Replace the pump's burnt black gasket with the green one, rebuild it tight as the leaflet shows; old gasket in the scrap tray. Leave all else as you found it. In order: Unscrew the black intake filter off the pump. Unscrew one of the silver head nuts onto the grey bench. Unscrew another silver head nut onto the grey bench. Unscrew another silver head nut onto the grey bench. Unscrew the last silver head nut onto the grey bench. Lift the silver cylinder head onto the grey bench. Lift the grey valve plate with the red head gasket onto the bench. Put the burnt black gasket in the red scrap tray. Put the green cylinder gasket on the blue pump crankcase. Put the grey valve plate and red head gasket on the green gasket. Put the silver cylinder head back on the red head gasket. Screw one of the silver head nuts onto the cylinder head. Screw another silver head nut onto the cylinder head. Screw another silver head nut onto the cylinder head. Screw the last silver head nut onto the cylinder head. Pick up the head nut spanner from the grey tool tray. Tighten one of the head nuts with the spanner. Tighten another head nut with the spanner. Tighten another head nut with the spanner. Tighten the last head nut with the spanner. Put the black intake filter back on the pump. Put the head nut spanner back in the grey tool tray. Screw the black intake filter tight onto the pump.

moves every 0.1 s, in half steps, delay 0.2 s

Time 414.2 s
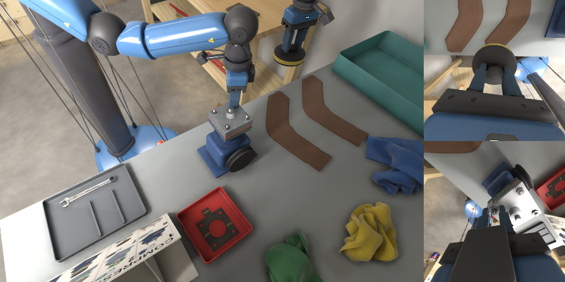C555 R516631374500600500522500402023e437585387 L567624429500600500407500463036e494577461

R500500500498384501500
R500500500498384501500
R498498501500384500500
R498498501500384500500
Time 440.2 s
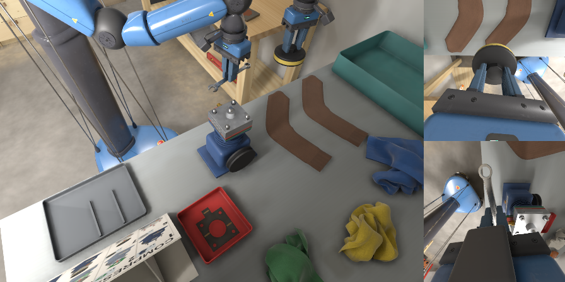C555 R514626395500600500567500426013e436587397 L567624429500600500407500463036e494577461

hold
B504501500
B510503500
B516505500
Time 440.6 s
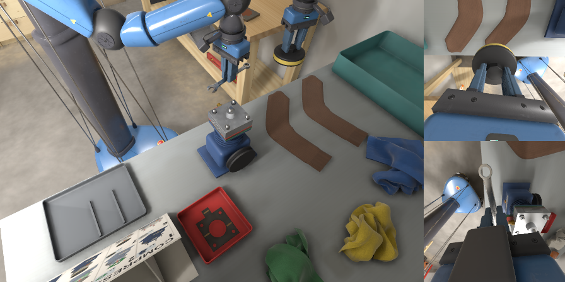C555 R513626395500600500567500426013e436587397 L567624429500600500407500463036e495577460

B520507500
B524507500
R504502499 B524507500
B522507500
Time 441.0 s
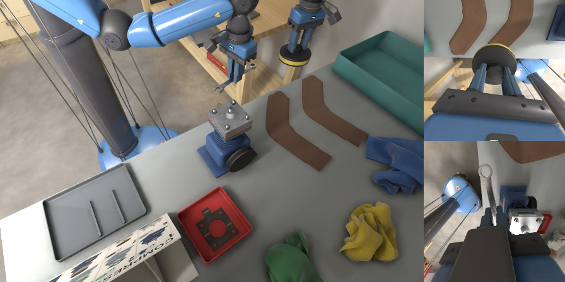C555 R521626393500600500567500426013e445587394 L574624427500600500407500463036e503577458

B518506500
B512503500
B505501500
hold
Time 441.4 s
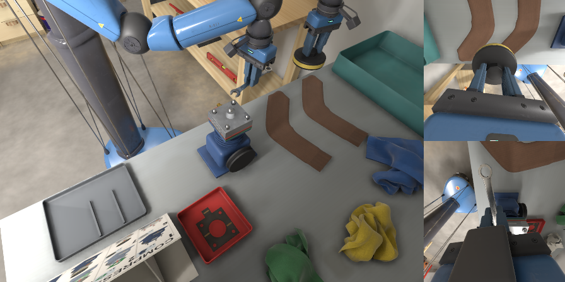C555 R531626390500600500567500426013e453587392 L585625424499600500407499463036e512577456

hold
hold
hold
hold
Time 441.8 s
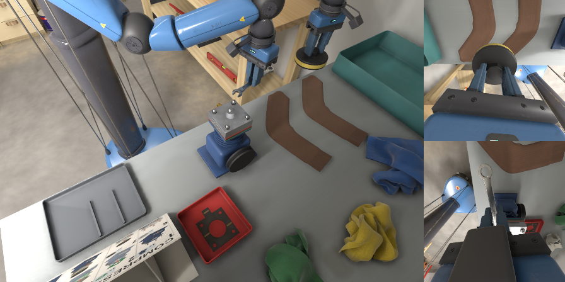C555 R531626390500600500567500426013e453587392 L584624424500600500407500463036e512577456

hold
hold
hold
hold
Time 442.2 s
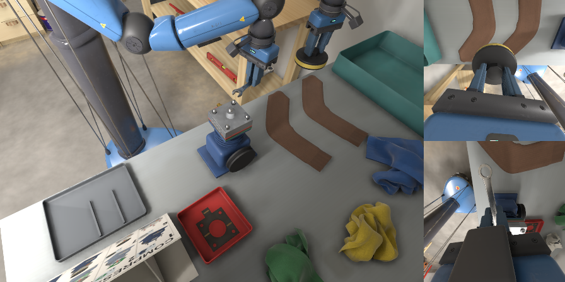C555 R531626390500600500567500426013e454587392 L585624424500600500407500463036e512577456

hold
hold
hold
hold
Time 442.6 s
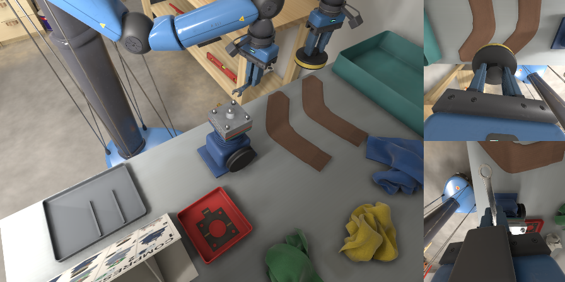C555 R531626390500600500567500426013e454587392 L584624424500600500407500463036e512577456

hold
R499508503
R502516503
R501520502
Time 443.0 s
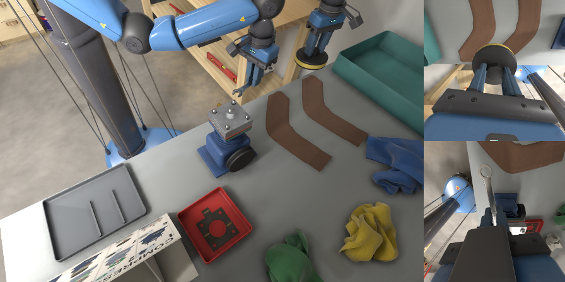C555 R531626390500600500567500426013e454587392 L584624424500600500407500463036e512577456

R500520500
R496516498
R497510495
R496504493
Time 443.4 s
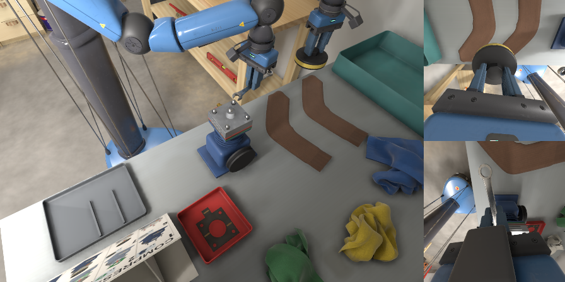C555 R531631390500600500567500426013e453588392 L584624424500600500407500463036e512577456

R495500492500504500500
R495500489500506500500
R497500488500506500500
hold
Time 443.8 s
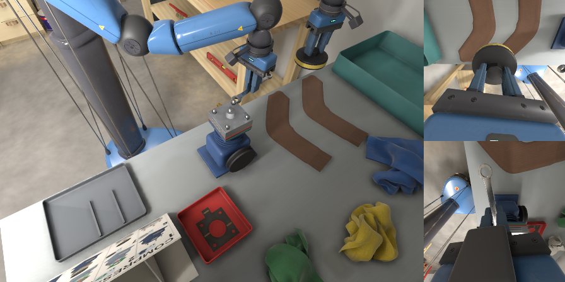C555 R531632389500600500566500425013e452589391 L584624424500600500407500463036e512577456

hold
hold
R494498494500498500500
R491498489
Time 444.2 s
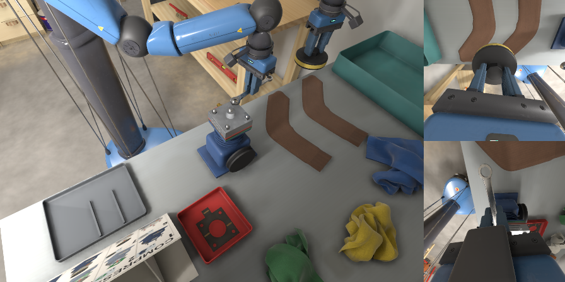C555 R530632387500600500564500423013e452589391 L584624424500600500407500463036e512577456

R498498487502512499500
R509498485500528500500
R511500481500534500500
R510498479499536498500
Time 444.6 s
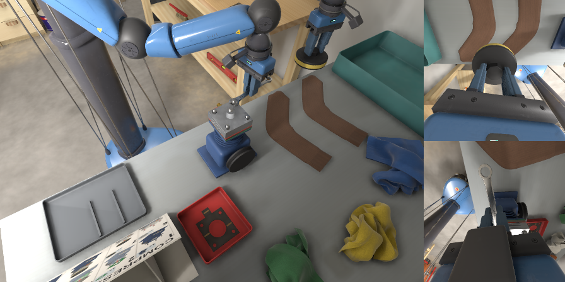C555 R530632385500600501559500420013e452589390 L584624424500600500407500463036e512577456

R509498477498536501500
R508500476498538501500
R508498476497538499500
R505498475497538499500
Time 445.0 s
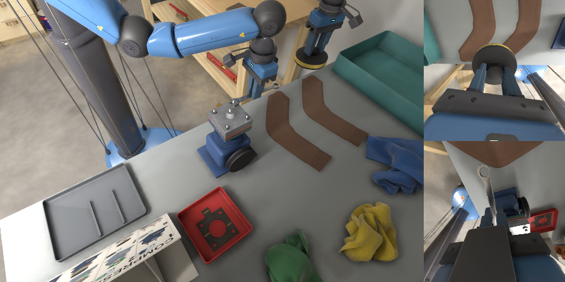C555 R532632382500600501537501407013e454586388 L584624425500600500407500463036e512577456

R504498473499540498500
R503498472500540500500
R501498473498538501500
R499498472497538499500
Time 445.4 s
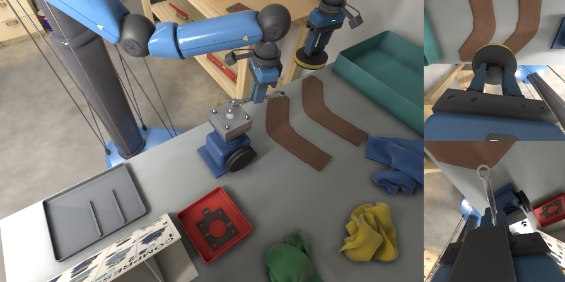C555 R534632377500600501510501401013e455585385 L584624425500600500407500463036e512577456

R497498471497540499500
R495498470497542499500
R493498471497542499500
R490498471498540501500
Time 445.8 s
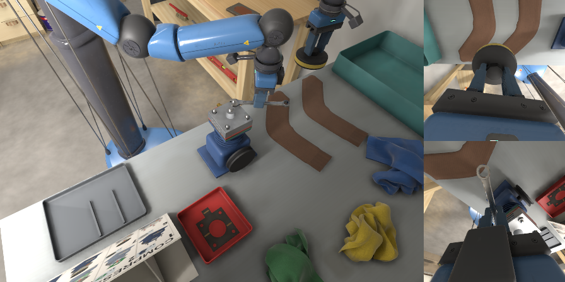C555 R534632373500600501484501401014e455585383 L584624425500600500407500463036e512577456

R487498470498542501500
R488498470498540501500
R489498479498526501500
hold
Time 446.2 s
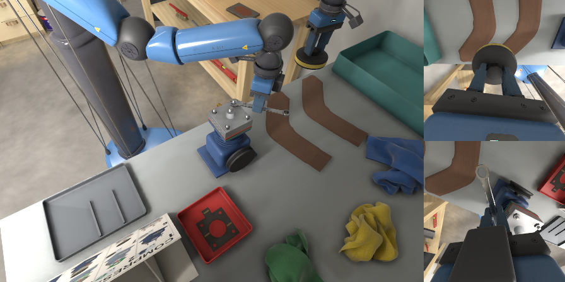C555 R533632368500600501459501409014e455585381 L585624425500600500407500463036e512577456

hold
R496498498497490499500
R500498507497476499500
R500498507498482501500
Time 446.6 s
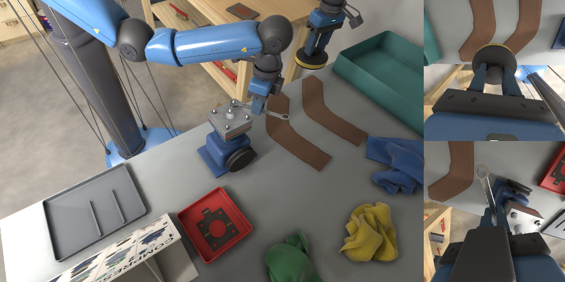C555 R533632367500600501455501411014e454585381 L585624425500600500407500463036e512577456

hold
R503498501
R509498499
R516498499
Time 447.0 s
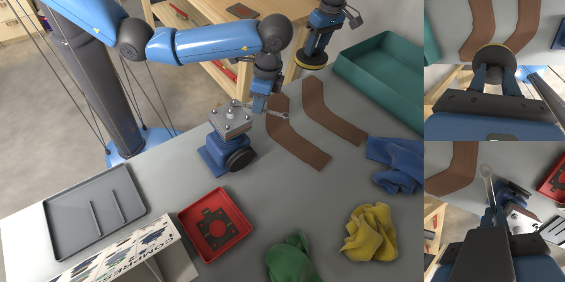C555 R533632368500600500464500407013e455584382 L584624424500600500407500463036e512577456

R518500498
R512498500
hold
hold
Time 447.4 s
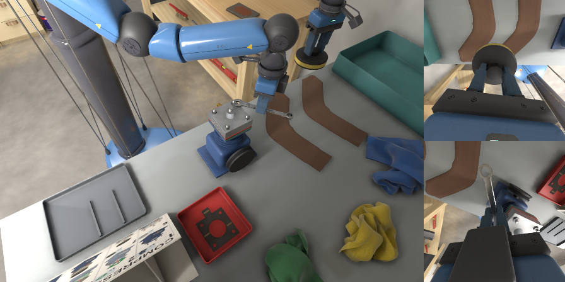C555 R536632368500600500465500406013e458581382 L584624424500600500407500463036e512577456

hold
R499480503
R498464508500494500500
R494468523500468500500
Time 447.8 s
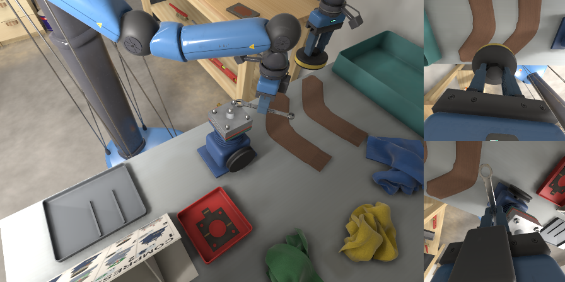C555 R537630368500600500465500406013e458581382 L584624424500600500407500463036e512577456

R490482540500440500500
R488492551500426500500
R486496559500420500500
R485498560500418500500
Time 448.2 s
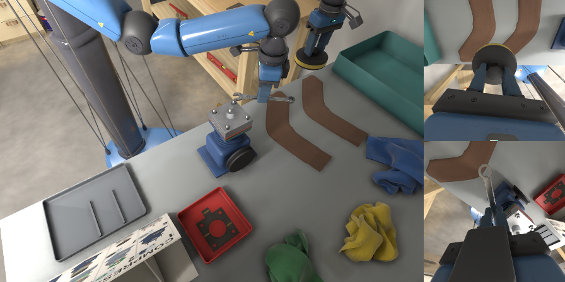C555 R535626376500600500504500400013e457583386 L584624424500600500407500463036e512577456

R485498558500422500500
R488508544501438502500
R493516529500458500500
R495512515500478500500
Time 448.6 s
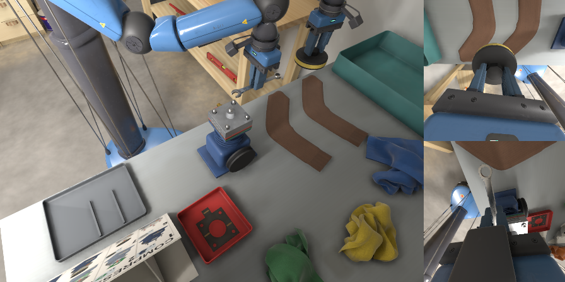C555 R532626388500600500557500418013e455586391 L584624424500600500407500463036e512577456

hold
R500498500
hold
R500500500
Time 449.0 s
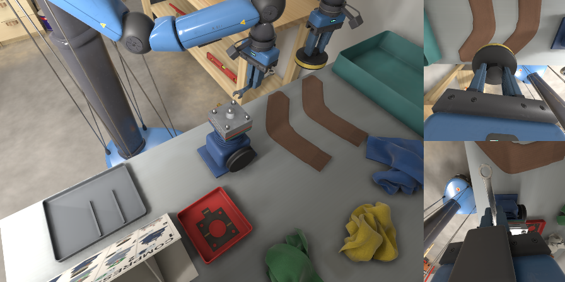C555 R532628390500600500565500424013e454587392 L584624424500600500407500463036e512577456

R498508501
R498516501
R497518499
R497512495
R495506492
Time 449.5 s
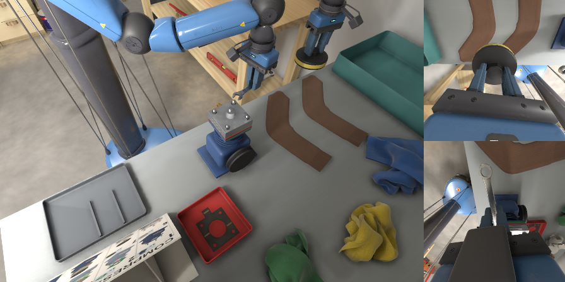C555 R532630390500600500565500424013e453588392 L584624424500600500407500463036e512577456

R496500491500502500500
R495498489500506500500
R497498488500506500500
R497500492
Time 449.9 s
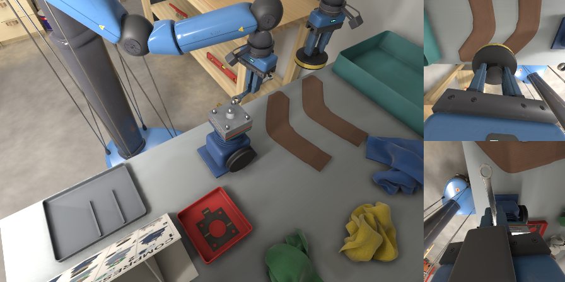C555 R531632388500600500564500423013e452588391 L584624424500600500407500463036e512577456

hold
hold
hold
R495498496
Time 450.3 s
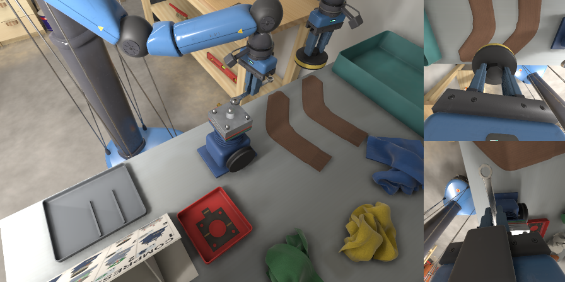C555 R531632387500600500562500421013e452589391 L584624424500600500407500463036e512577456

R492498491
R498500487500512500500
R508498483500528500500
R511498481499536498500
R516498473496544498500
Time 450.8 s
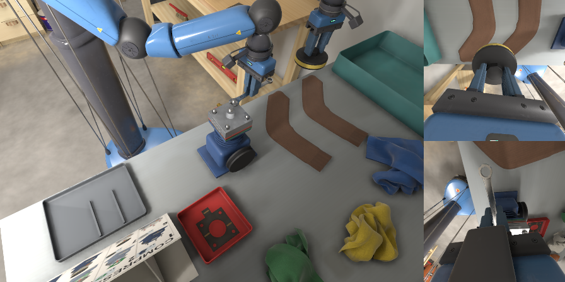C555 R530632385499600501558501418013e452588390 L584624424500600500407500463036e512577456

R517498467497546499500
R516498466499546498500
R514498462496544498500
R511498462496544498500
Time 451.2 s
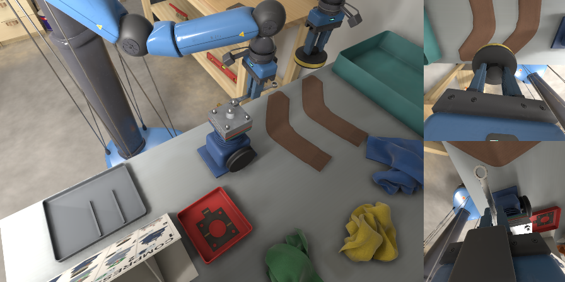C555 R532632382499600501534502406015e454586388 L584624425500600499407500463036e512577456

R510498460496546498500
R505498461496542498500
R500498467497528499500
R494498476497516502500
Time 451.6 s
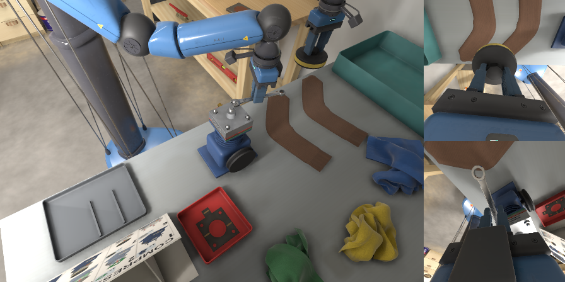C555 R534632378500600502506501400017e455585386 L584624425500600499407500463036e512577456

hold
hold
R494498494496476501500
R499498506496452501500
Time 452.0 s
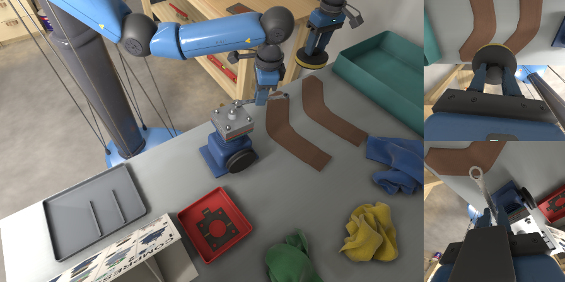C555 R535632377501600502500502400018e456585385 L585624425500600500407500463036e512577456

R500498507498466501500
R501498504498490501500
R505498504
R511498505
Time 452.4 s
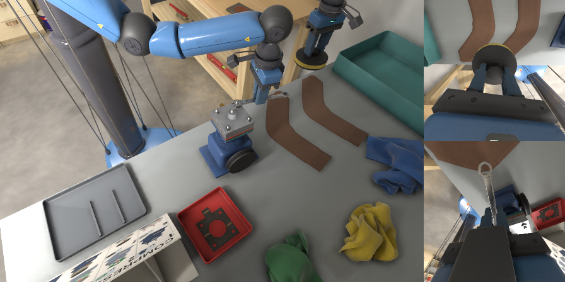C555 R535632378500600501524501403013e456584386 L584624424500600500407500464036e512577456

R515498509
R517498511
R509498506
hold
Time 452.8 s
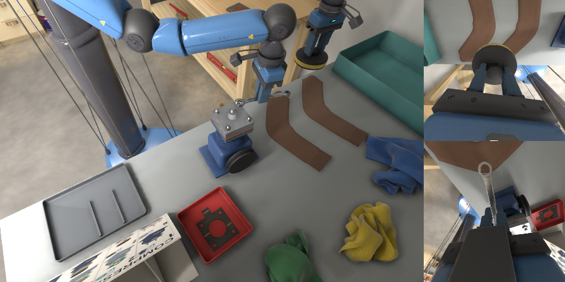C555 R538632379500600500524500403013e459581387 L584624424500600500407500463036e512577456

hold
hold
R500474500
R500450500
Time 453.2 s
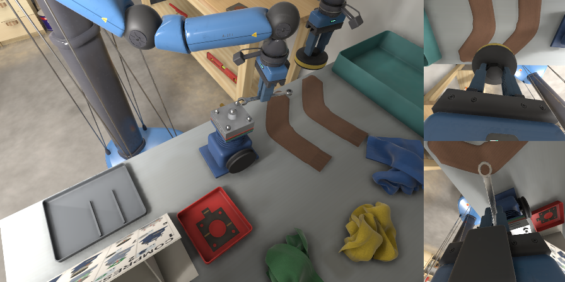C555 R539632380500600500524500403013e459581387 L584624424500600500407500463036e512577456

R498444494
R495452484500502500500
R491466458500510500500
R487480432500520500500
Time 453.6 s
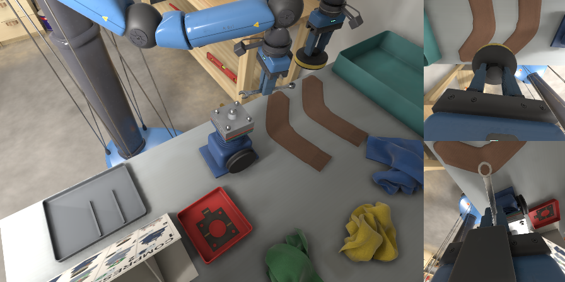C555 R538622379500600500524500403013e460579386 L584624424500600500407500463036e512577456

R484494413500528500500
R481510402500530500500
R484536413500530500500
R485556433500528500500
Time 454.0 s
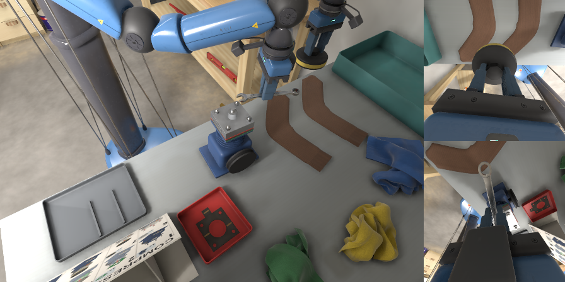C555 R535619363500600500507500400013e459579378 L584624424500600500407500463036e512577456

R491540465500516500500
R496512491
hold
hold
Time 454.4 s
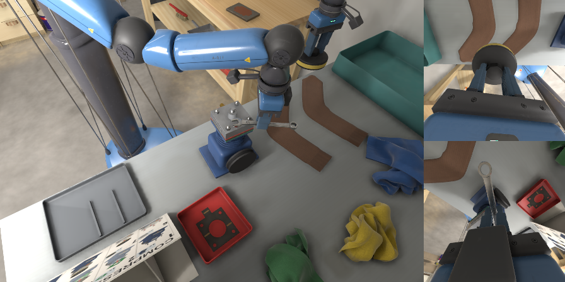C555 R533628351500600501491501400013e457580373 L584624424500600500407500463036e512577456

hold
R500498500
R500504500
R501514502
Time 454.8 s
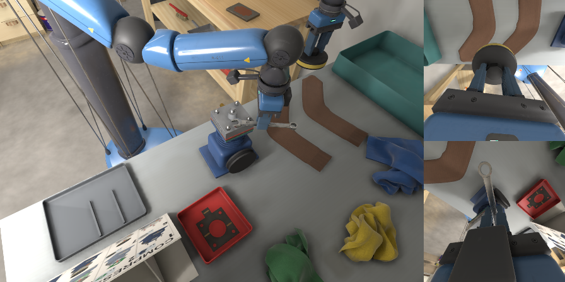C555 R533628351500600500491500400013e457580373 L584624425500600500407500463036e512577456

R498518504
R497514502
R494508499499502498500
R491502497
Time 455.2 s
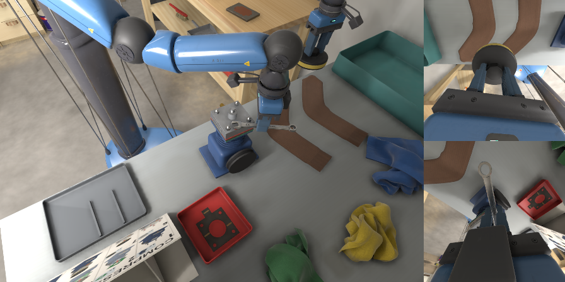C555 R533631351500600500491500400013e457581373 L584624424500600500407500463036e512577456

R488500496500504500500
R488498493501506502500
R490498495501506502500
hold
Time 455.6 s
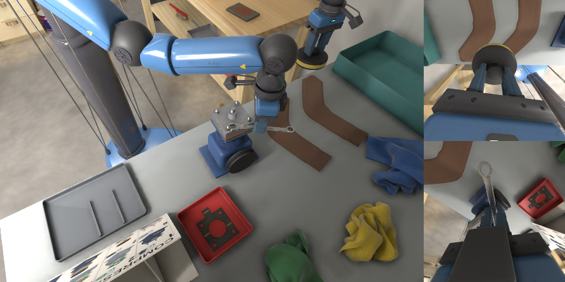C555 R532632350501600500489500401013e455582373 L584624424500600500407500463036e512577456

hold
hold
hold
hold
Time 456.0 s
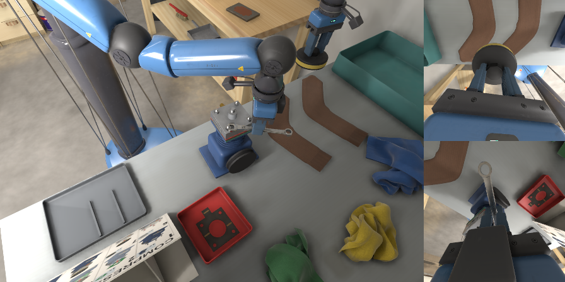C555 R530632350500600500487500401013e454583373 L584624424500600500407500463036e512577456

hold
R499498503
R501498504
hold
R499498503
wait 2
R492498503500500500500
R487498502
